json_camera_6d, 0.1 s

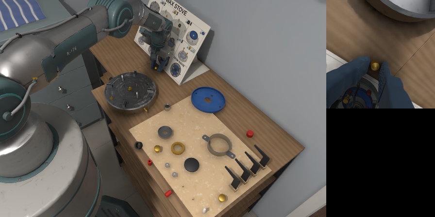R -44 -214 1284, -15 54 83, -84 -51 18, 24. Camera 893, -1 -62 -78
{"arm": {"position": [-0.044, -0.214, 1.284], "rotation": [-0.518, 0.670, -0.532, -0.843, -0.506, 0.183], "gripper": 0.024}}

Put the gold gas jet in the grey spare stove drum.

{"arm": {"position": [-0.043, -0.209, 1.289], "rotation": [-0.518, 0.672, -0.529, -0.843, -0.506, 0.183], "gripper": 0.024}}
